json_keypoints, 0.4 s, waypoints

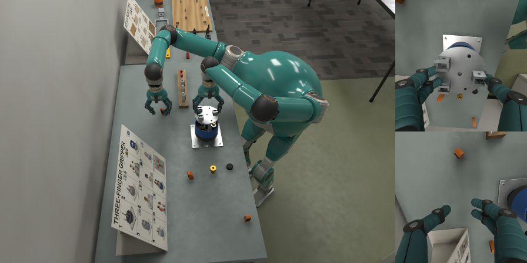R 518 -275 142, -1 0 -100, -77 64 1, 38, tips 0 -28 145, 12 27 146, -12 27 146. L 368 -108 179, 6 6 -100, -81 59 -2, 80, tips 0 51 146, 12 -50 146, -12 -43 147. Base. Camera 1030 564 1153, -43 -48 -77, -75 66 0
{"right": {"points": [519.2, -275.8, 261.9, 540.0, -293.8, 141.6, 495.7, -257.0, 142.2], "thumb": [0.0, -28.0, 145.1], "index": [11.5, 26.6, 146.3], "middle": [-11.5, 26.8, 146.3]}, "left": {"points": [360.8, -115.2, 298.2, 327.9, -78.6, 177.8, 409.1, -137.4, 179.5], "thumb": [0.0, 51.0, 145.5], "index": [11.5, -49.6, 146.4], "middle": [-11.5, -42.9, 146.9]}, "base": [0.0, 0.0, 0.000]}

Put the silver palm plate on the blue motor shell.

{"right": {"points": [519.3, -275.5, 262.3, 540.3, -293.6, 142.0, 495.7, -256.6, 142.6], "thumb": [0.0, -28.3, 145.1], "index": [11.5, 26.9, 146.4], "middle": [-11.5, 27.2, 146.4]}, "left": {"points": [360.4, -114.8, 277.9, 333.7, -82.6, 157.6, 402.7, -133.0, 159.1], "thumb": [0.0, 33.7, 144.6], "index": [11.5, -31.4, 145.4], "middle": [-11.5, -35.4, 146.4]}, "base": [-0.1, 0.0, 0.000]}
